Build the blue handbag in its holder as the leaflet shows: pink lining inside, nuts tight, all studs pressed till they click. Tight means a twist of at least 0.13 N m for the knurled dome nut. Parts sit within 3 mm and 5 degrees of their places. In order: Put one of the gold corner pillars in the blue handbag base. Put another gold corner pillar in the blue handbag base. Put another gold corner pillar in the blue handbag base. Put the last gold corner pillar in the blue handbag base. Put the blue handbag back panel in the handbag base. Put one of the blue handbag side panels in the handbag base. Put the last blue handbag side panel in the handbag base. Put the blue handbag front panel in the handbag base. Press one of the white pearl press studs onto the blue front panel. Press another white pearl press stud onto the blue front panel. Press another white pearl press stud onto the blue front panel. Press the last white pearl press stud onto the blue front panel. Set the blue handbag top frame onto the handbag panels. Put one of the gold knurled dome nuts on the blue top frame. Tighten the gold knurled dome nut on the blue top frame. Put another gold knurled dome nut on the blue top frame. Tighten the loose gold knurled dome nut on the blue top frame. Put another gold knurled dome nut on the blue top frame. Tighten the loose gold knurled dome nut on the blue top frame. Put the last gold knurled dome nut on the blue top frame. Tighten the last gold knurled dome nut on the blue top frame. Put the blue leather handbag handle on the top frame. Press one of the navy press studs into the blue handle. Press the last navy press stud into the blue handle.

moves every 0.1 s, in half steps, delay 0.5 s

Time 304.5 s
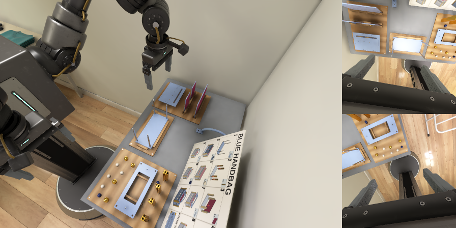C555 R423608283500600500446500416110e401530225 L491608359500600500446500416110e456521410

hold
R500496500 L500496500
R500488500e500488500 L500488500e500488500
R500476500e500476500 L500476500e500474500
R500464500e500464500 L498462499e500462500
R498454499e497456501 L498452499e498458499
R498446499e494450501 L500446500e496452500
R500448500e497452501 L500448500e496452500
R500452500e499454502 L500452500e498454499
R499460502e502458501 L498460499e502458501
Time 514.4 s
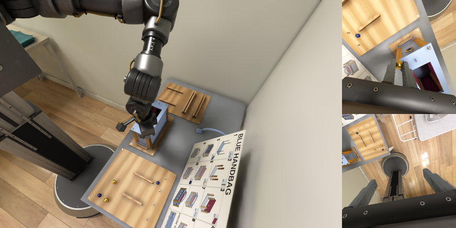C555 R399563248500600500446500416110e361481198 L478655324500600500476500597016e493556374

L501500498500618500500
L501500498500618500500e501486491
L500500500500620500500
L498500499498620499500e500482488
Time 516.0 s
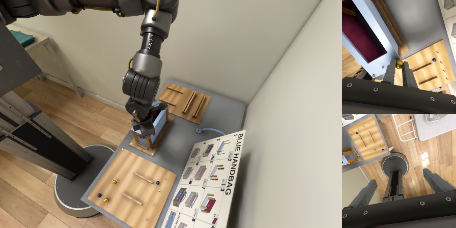C555 R399563248500600500446500416110e361481198 L478655324500600500536500407016e494547369

hold
hold
L500500500500500500515
L500500500500500500508
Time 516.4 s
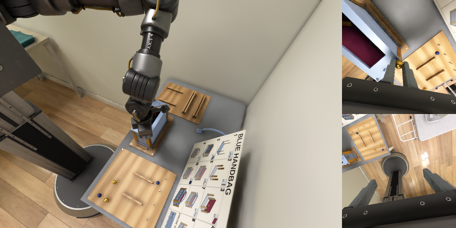C555 R399563248500600500446500416110e361481198 L478655324500600499502499400017e494546369

hold
hold
hold
hold
L500490500
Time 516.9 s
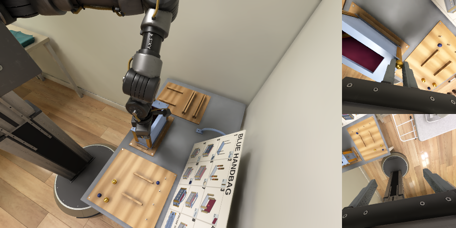C555 R399563248500600500446500416110e361481198 L478655324500600500497500400017e494546368

L500472500500498500500
L498452499500476500500
L497438498500440500500
L486456484500410500500
L468496465500390500500
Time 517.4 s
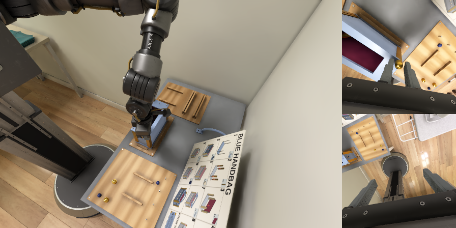C555 R399563248500600500446500416110e361481198 L478655324500600500497500400025e494546368

L451534447502380501500e498542430
L446554437502376501500e493554417
L443562433500376500500e486568415
L441562433498376499500e480574420
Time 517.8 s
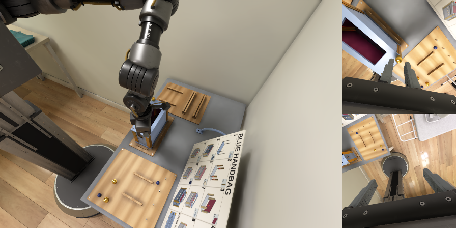C555 R399563248500600500446500416110e361481198 L478647323500600500516500401025e494541370

L440562438498376499500e473576423
L440560438500376500500e469576430
L441562436499378502503e462576433
L442564434498376499500
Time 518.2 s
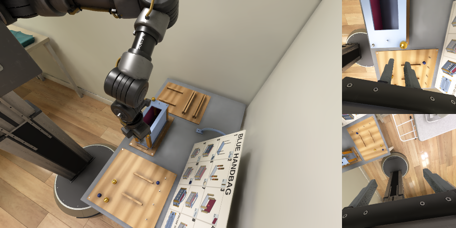C555 R399563248500600500446500416110e361481198 L470650314500600500582500442025e493547359

L444560438498382499500
L447554445500390500500
L458542454500412500500
L471530467498438499500
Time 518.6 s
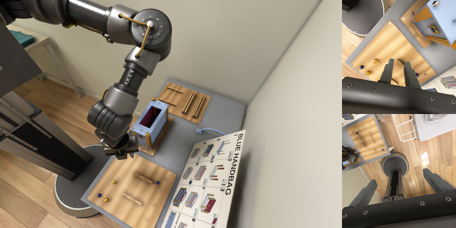C555 R399563248500600500446500416110e361481198 L458663301500600500597500525025e488562343

L483518482498464499500
hold
L498502499500496500500
hold
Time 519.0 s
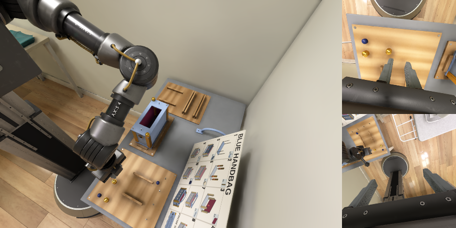C555 R399563248500600500446500416110e361481198 L446675289500600500548500588028e479578332

hold
L500516500
L500532500
L500542500
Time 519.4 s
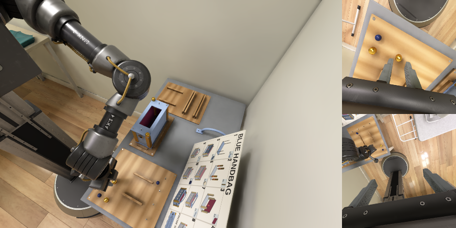C555 R399563248500600500446500416110e361481198 L442680284500600500519500598028e474584328

L501540498
L500526500
L500510500498500499472
hold
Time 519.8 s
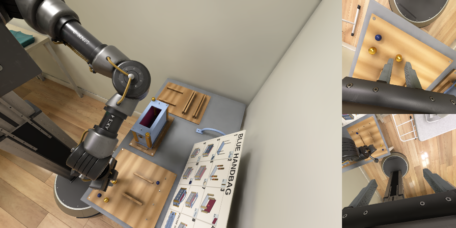C555 R399563248500600500446500416110e361481198 L442681284500600500519500598028e474584328

hold
hold
hold
hold
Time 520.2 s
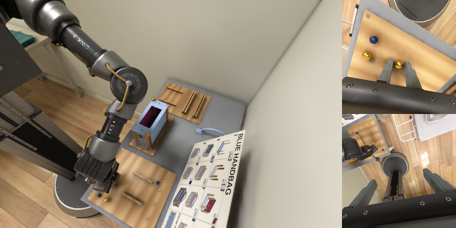C555 R399563248500600500446500416110e361481198 L442688284500600500519500598028e471589328

L500496500
L500482500
L502464504500496500500
L513446520500474500500
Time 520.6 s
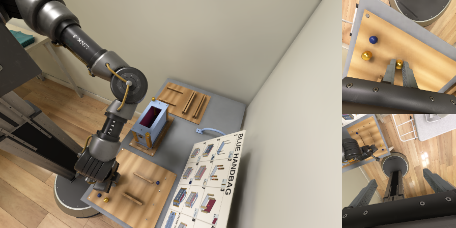C555 R399563248500600500446500416110e361481198 L442688284500600500519500598017e471589329

L527434539502448501500e541464543
L540426559501422503500e554442556
L551418573501406503500e560420562
L554416579502398501500e558416573
L554414579502394501500e551410576
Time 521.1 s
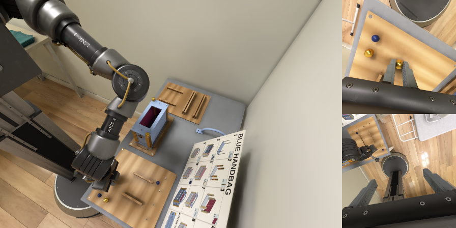C555 R399563248500600500446500416110e361481198 L443684285501600499516500599017e473587329

L555414581502392501500e543412585
L556420583502394501500e535410589
L558436587501396503500e525424602
L562452592501394503500e515446617
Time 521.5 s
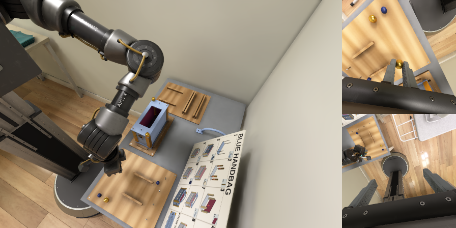C555 R399563248500600500446500416110e361481198 L451668297500600499462501592017e483576340

L567472600502394501500e505470626
L572488606500394500500e493482633
L572498606500394500500
L572498606500396500500
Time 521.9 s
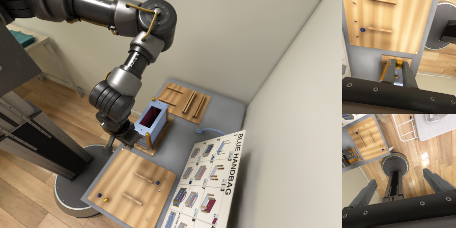C555 R399563248500600500446500416110e361481198 L462652313501600500410501543017e492559356

L572498606500396500500
L572498603500398500500
L564500593500408500500
L554500579500422500500
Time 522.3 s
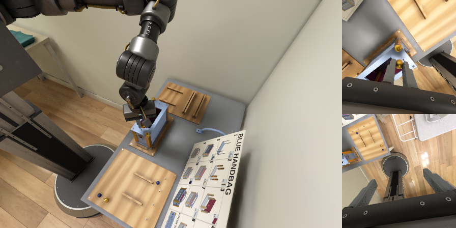C555 R399563248500600500446500416110e361481198 L476647333500600500405500470017e493551381

L540500556500442500500e479492544
L527498536501462498500
L513498518503482499500
hold
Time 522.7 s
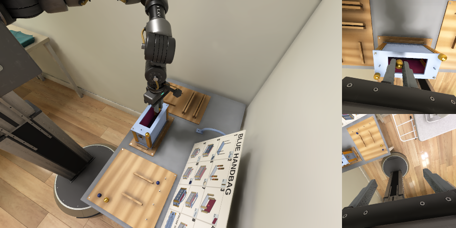C555 R399563248500600500446500416110e361481198 L491646354500600499448499414017e487550406

hold
hold
hold
L500510500500492500500
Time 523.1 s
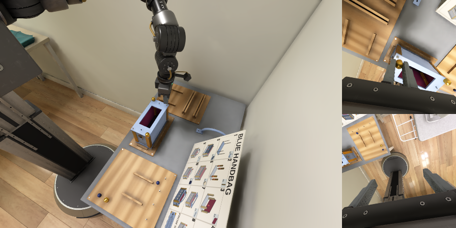C555 R399563248500600500446500416110e361481198 L498646365500600500483500401017e482549416

L498522499500482500500
L498530499500474500500
L498532499498474499500
L500528500498482499500
L500522500500502500500
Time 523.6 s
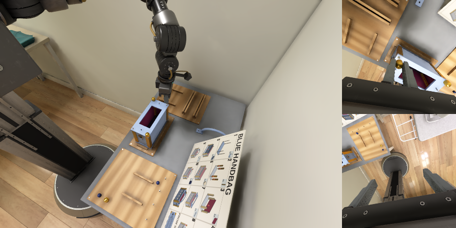C555 R399563248500600500446500416110e361481198 L498646365500600500484500401017e482549416

L498510499500548500500
L499504502500594500500e502494497
L500504500500622500500
L499504502500630500500
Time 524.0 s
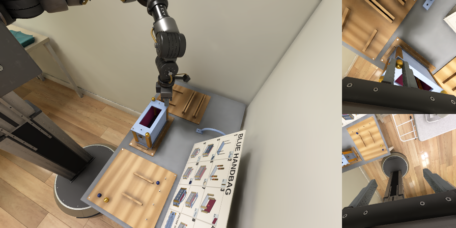C555 R399563248500600500446500416110e361481198 L498653365500600500501500400017e483552415

L499504502500628500500e503492495
L501504503500628500500
L502504501501628498500
L502504501501630498500e503492495
